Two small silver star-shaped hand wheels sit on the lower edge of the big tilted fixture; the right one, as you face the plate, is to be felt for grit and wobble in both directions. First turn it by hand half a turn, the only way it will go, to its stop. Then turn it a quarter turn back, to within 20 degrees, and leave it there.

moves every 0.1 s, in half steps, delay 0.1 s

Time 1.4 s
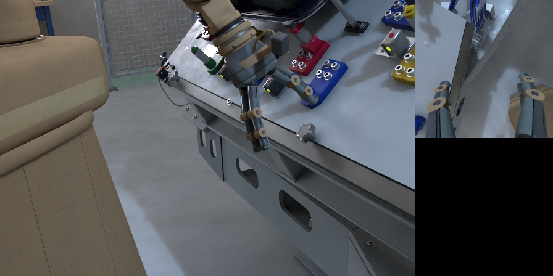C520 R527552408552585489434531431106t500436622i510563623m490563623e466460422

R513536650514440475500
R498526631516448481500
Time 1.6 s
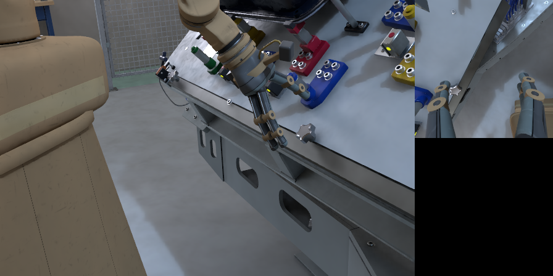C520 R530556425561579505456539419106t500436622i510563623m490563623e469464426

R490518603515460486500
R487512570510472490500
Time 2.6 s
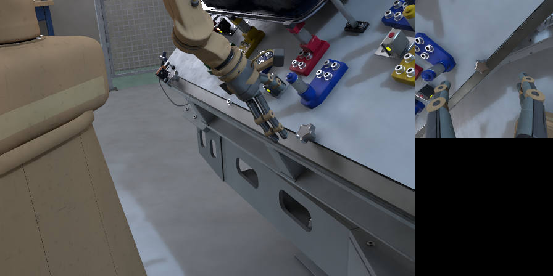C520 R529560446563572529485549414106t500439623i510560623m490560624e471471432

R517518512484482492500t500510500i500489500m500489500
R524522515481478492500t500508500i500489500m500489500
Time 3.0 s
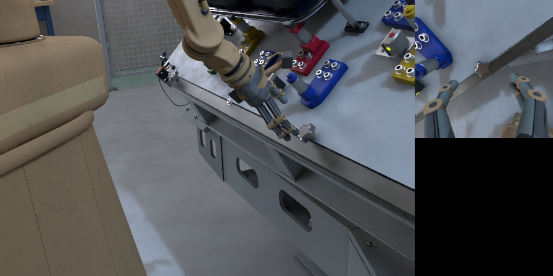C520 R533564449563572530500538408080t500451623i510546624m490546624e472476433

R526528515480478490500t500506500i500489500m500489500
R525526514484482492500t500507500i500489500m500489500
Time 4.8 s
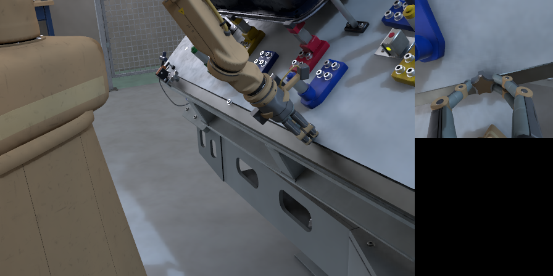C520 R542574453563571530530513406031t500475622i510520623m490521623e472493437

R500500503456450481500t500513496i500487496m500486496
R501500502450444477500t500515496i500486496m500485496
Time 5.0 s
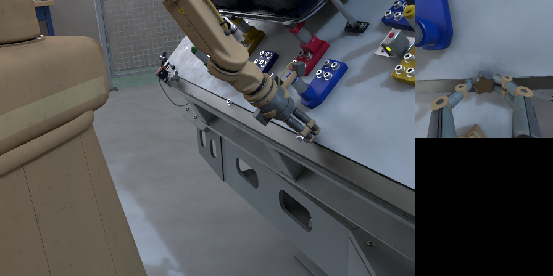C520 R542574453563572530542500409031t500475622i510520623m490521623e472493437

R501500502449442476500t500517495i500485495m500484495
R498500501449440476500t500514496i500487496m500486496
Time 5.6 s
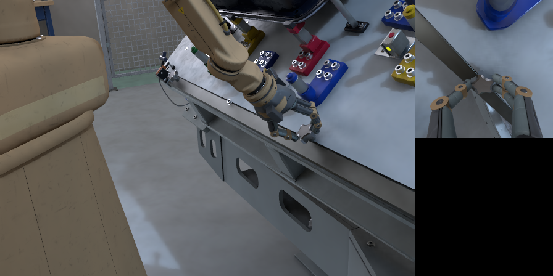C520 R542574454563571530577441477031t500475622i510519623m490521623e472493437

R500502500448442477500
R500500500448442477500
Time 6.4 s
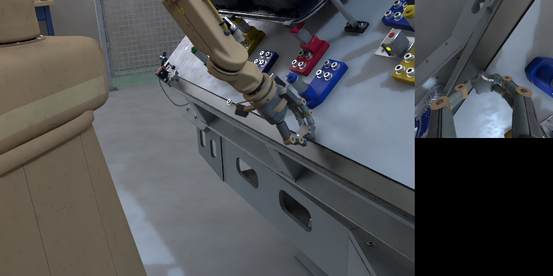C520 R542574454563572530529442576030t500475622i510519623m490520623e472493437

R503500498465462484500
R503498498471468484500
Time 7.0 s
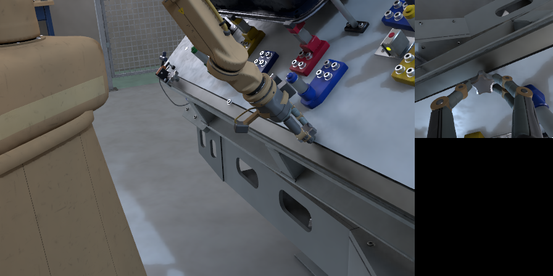C520 R542574454563572530483475595030t500475621i510520623m490521623e472493437

R503498498485484494500
R503498498487486492500
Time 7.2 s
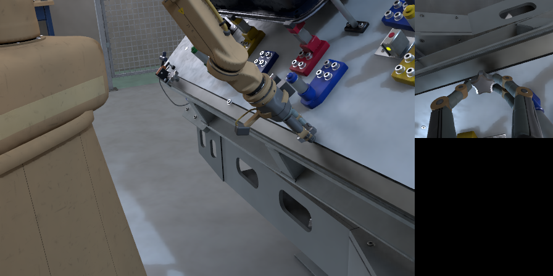C520 R542574454563572530475482595030t500475621i510520623m490521623e472493437

R503498498491490494500
hold
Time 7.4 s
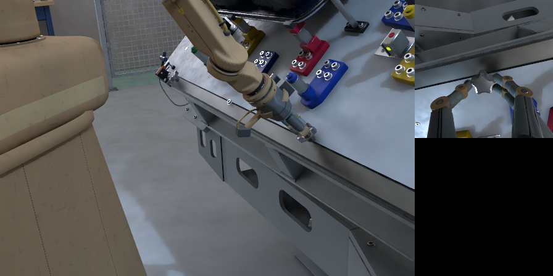C520 R542574454563572530470487595031t500475621i510520623m490521623e472493437

hold
R503498498507508502500
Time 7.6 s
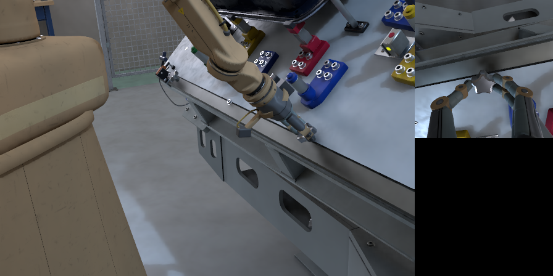C520 R542574454563572530469488594031t500475621i510520623m490521623e472493437

R503498498516518508500
R502498499527532512500
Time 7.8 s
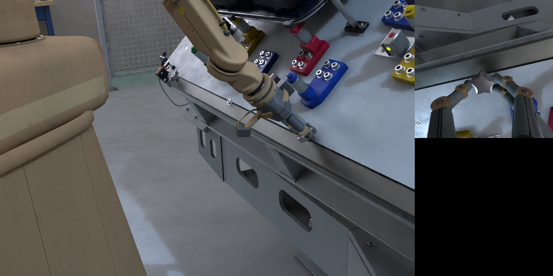C520 R542574454563572530474483595030t500475621i510520623m490521623e472493437

R502498499538544517500t500518494i500482494m500482494
R503498498547552522500
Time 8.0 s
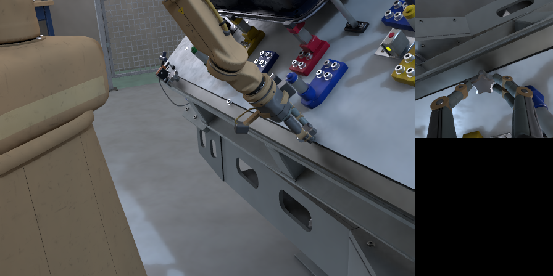C520 R542574454563572530488471595030t500475621i510520623m490521623e472493437

R503498498551558524500
R502500499554562525500
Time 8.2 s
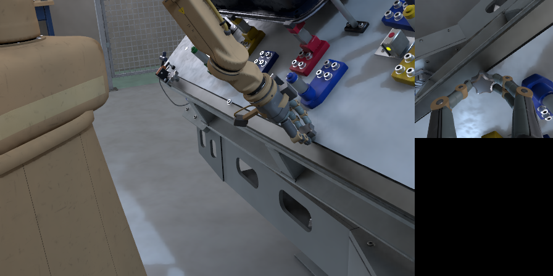C520 R542574454563572530509455589030t500475621i510520623m490521623e472493437

R502500499554564525500
R502500499554562525500
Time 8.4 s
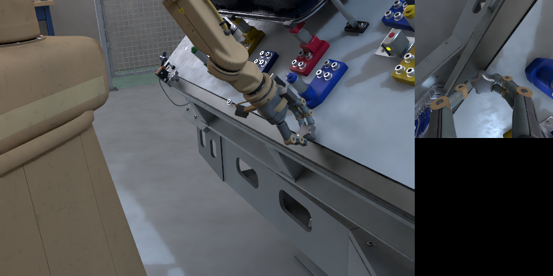C520 R542574454563572530533440573030t500475621i510520623m490521623e472493437

R502500499552558523500
R502500499546550521500
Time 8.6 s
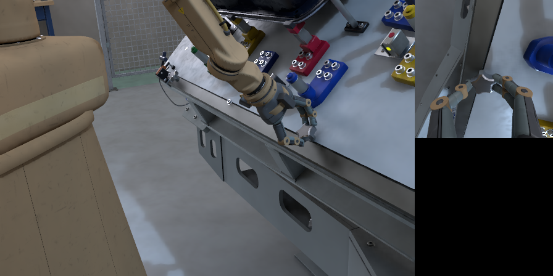C520 R542574454563571530553432550030t500475621i510520623m490521623e472493437

R502500499539544518500
R502500499528532514500
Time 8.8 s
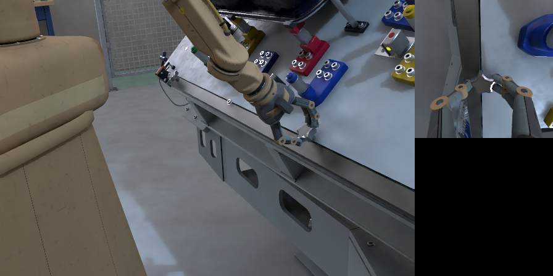C520 R542574454563571530565430529030t500475621i510520623m490521623e472493437

R500500500517520510500
R500500500508510504500
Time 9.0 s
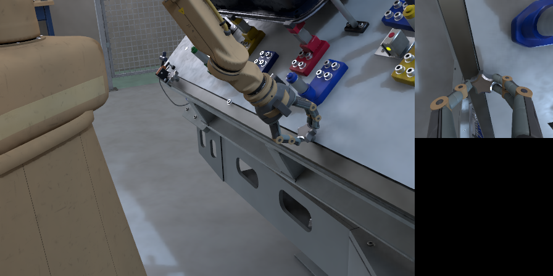C520 R542574454563572530571431516030t500475621i510519623m490520623e472493437

hold
hold
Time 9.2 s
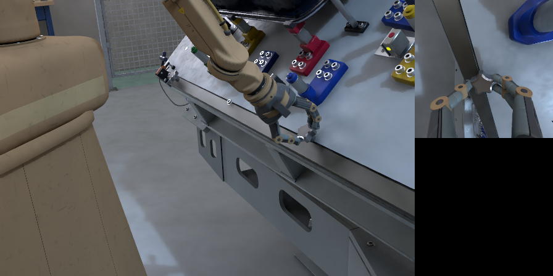C520 R542574454563571530572431512030t500475621i510519623m490520623e472493437

R499500498t500514496i500487496m500487496
R499498498t500505499i500495499m500495499
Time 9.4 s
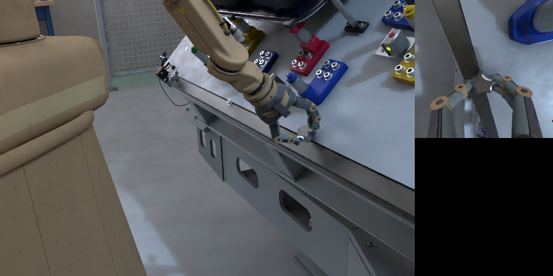C520 R542574454563571530572431512030t500475621i510519623m490520623e472493437

R495494496t500499500i500501500m500501500
R489490496t500499500
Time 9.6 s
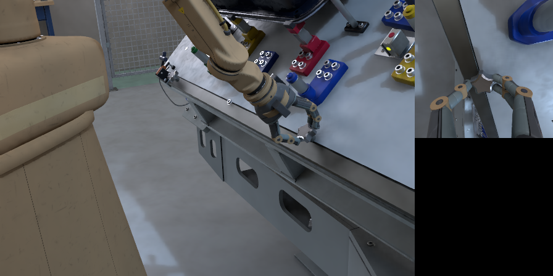C520 R542574454563571530572431512032t500474622i510520623m490521623e472493437

R481480492t500499500i500502500m500502500
R473468488t500498500i500501500m500502500
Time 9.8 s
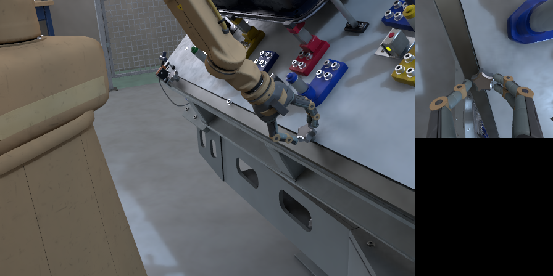C520 R541572453563571530572431512035t500473622i510522623m490522623e472491437

R462458483t500494500i500507500m500508500
R456450481t500489500i500514500m500513500
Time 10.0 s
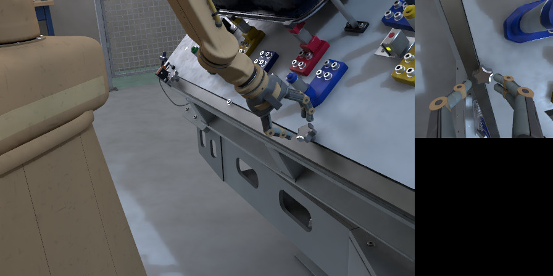C520 R537568451563571530572431512036t500472622i510522623m490523623e473485436

R453448480t500484500i500518500m500517500
R456450481t500482501i500520500m500519500
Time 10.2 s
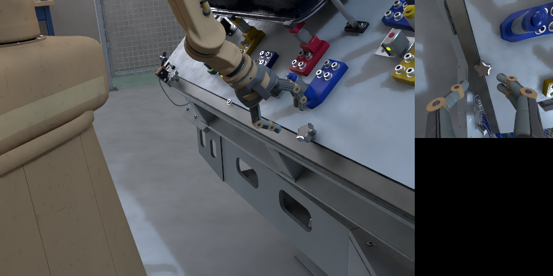C520 R532562448564571530572431512050t500466622i510530623m490531623e472476434

R466460485t500482501i500520500m500519500
R478474491t500480500i500519500m500518500
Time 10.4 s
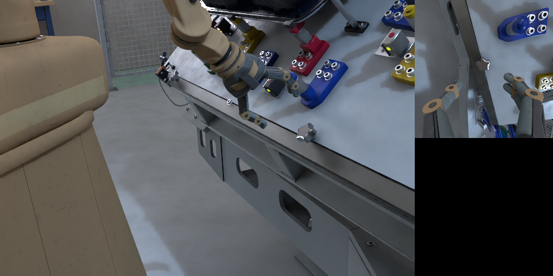C520 R527557446564571530572431512073t500455623i510542624m490542624e471469432

R489488498i500515500m500515500
Ri500512499m500511499
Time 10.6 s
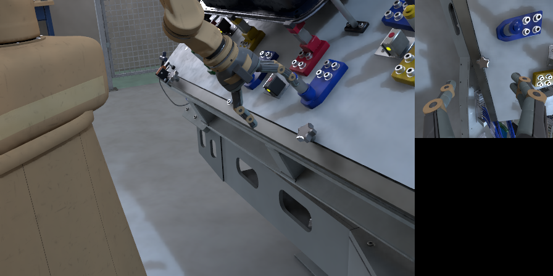C520 R526555445563571530572431512090t500446623i510551624m490550624e470465431

R501500502t500496499m500507499
Rt500498500
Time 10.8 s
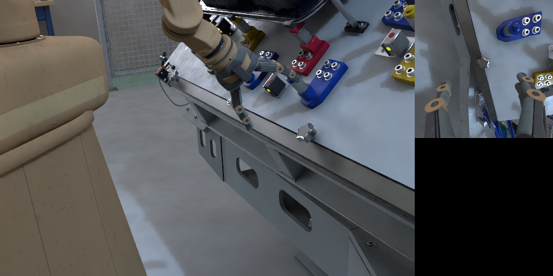C520 R525555445563571530572431512106t500438622i510561623m490560623e470465431

Rm500502500
hold
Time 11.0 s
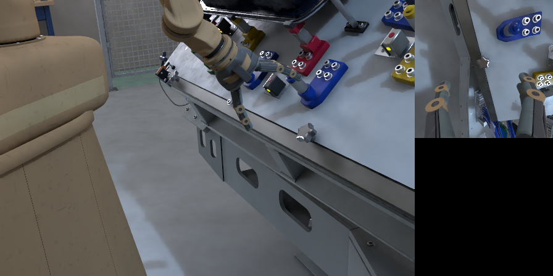C520 R525555445563571530572431512106t500436622i510563623m490562623e470465431

hold
hold
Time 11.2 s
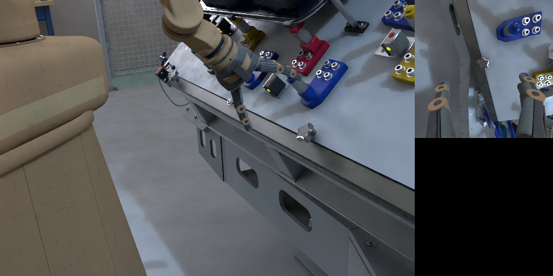C520 R525555445563571530572431512106t500436622i510563623m490563623e470465431

hold
hold
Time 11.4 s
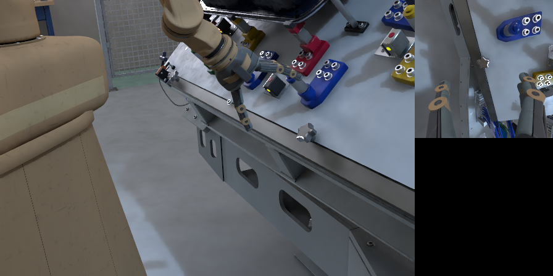C520 R525555445563571530572431512106t500436622i510563623m490563623e470465431

hold
hold
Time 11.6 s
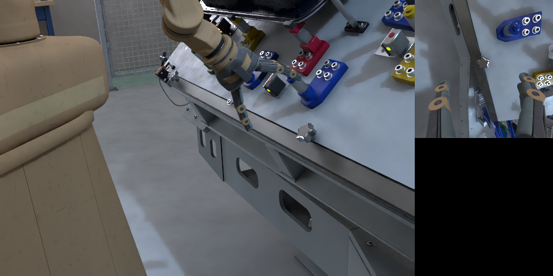C520 R525555445563571530572431512106t500436622i510563623m490563623e470465431

hold
hold
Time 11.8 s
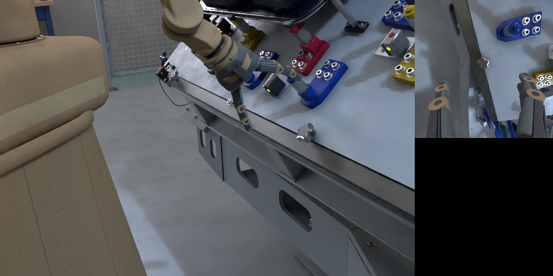C520 R525555445563571530572431512106t500436622i510563623m490563623e470465431

done
